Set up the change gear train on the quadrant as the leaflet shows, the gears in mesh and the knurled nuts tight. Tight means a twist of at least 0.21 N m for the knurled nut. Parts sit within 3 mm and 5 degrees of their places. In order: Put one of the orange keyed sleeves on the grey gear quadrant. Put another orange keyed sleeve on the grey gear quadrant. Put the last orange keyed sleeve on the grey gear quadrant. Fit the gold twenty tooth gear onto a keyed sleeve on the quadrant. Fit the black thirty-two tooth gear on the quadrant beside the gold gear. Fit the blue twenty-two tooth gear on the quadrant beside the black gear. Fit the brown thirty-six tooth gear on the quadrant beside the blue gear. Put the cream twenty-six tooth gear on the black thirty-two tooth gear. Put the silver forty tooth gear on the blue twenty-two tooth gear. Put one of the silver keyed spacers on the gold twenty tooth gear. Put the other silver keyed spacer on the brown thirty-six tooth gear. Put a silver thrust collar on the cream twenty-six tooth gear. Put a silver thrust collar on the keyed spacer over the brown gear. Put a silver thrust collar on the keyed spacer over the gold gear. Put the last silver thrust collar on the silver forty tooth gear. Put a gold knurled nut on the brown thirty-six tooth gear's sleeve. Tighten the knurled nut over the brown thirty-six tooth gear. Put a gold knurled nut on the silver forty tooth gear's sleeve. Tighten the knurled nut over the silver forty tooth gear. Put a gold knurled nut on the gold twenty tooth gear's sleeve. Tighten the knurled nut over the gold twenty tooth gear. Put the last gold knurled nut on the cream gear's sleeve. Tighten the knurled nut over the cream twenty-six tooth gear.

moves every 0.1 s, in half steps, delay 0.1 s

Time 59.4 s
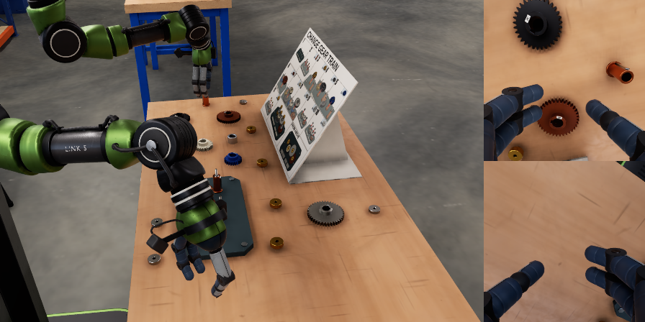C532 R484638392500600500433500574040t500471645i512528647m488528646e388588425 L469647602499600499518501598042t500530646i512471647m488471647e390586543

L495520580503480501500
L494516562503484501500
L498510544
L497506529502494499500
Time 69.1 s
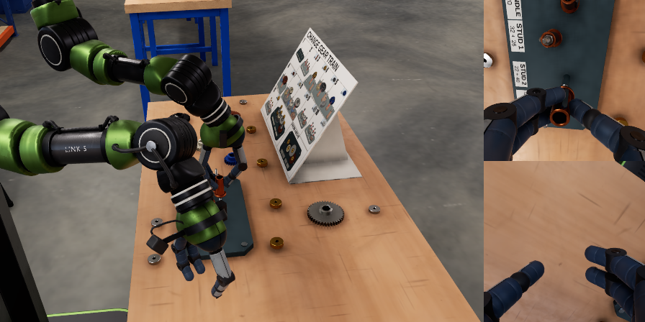C532 R484638392500600500433500574040t500471645i512528647m488528646e388588425 L487642466493600494599508507006t500512644i512492646m488486647e402582517

L497518499t500488496m500516493
L497514499
L497510499
L498506501
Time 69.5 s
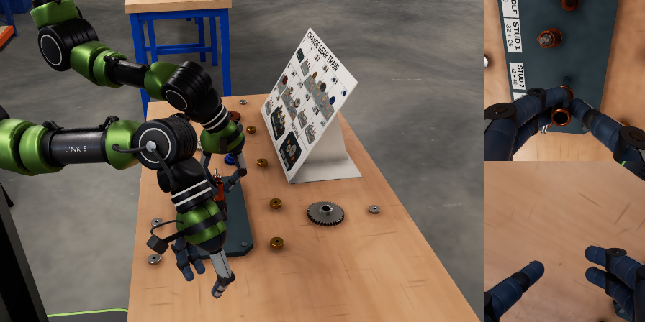C532 R484638392500600500433500574040t500471645i512528647m488528646e388588425 L487645466493600494599508507006t500512645i512493646m488487646e402582517

hold
hold
hold
L496500502502500495500
L495500503503500489500
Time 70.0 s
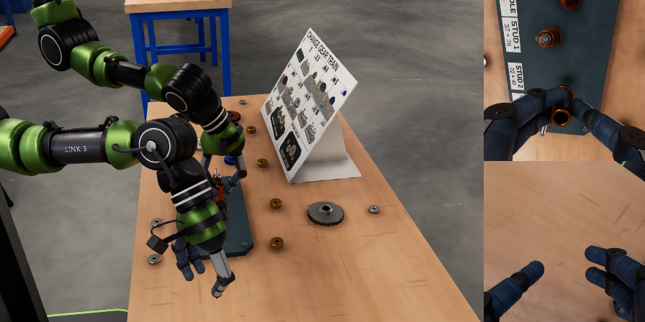C532 R484638392500600500433500574040t500471645i512528647m488528646e388588425 L487646466493600494599508507006t500512645i512493646m488487646e402582517

L495502503503500489500
hold
L498500501
L498502501
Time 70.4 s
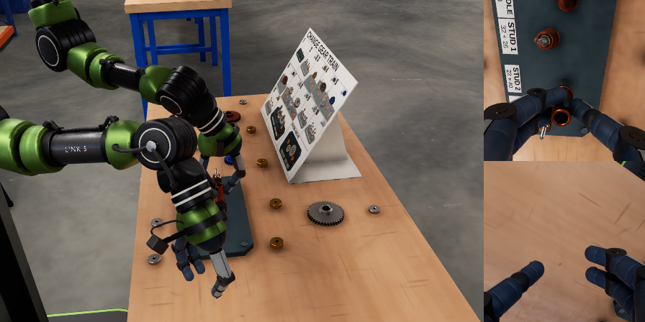C532 R484638392500600500433500574040t500471645i512528647m488528646e388588425 L487646466497600496600503507006t500512645i512493646m488487646e400582517

hold
L499504503
L499504503
L497506504t500487494i500506497
